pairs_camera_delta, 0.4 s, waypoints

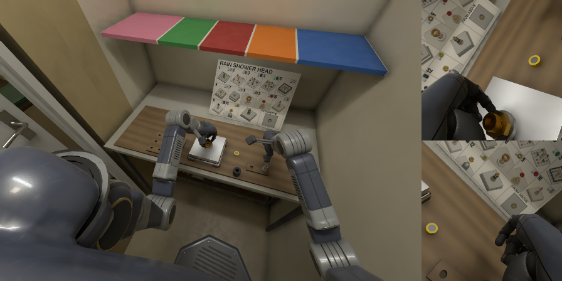R 216 43 654, 1 61 79, 14 -79 60, 32, tips 16 14 108, 16 79 109, 6 44 74, -10 40 66, -21 39 60. L -12 8 759, 0 61 80, -79 49 -37, 22, tips 15 -20 124, 16 -70 125, 7 -44 74, -10 -41 66, -21 -40 59. Camera 689, 0 -61 -80

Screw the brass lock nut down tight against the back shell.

R: position x=+0 y=+0 z=+0 rotation rx=+0.0 ry=+0.4 rz=+0.4 grip=-1 thumb thumb_x=+0 thumb_y=+0 thumb_z=+0 index index_x=+0 index_y=+0 index_z=+0 middle middle_x=+0 middle_y=+0 middle_z=-1 ring ring_x=+0 ring_y=+0 ring_z=+0 little little_x=+0 little_y=+0 little_z=+0 | L: position x=+0 y=-1 z=-1 grip=-17 thumb thumb_x=-4 thumb_y=-11 thumb_z=-2 index index_x=+4 index_y=+11 index_z=-2 middle middle_x=+0 middle_y=+0 middle_z=+0 ring ring_x=+0 ring_y=+0 ring_z=-1 little little_x=+0 little_y=+0 little_z=-1
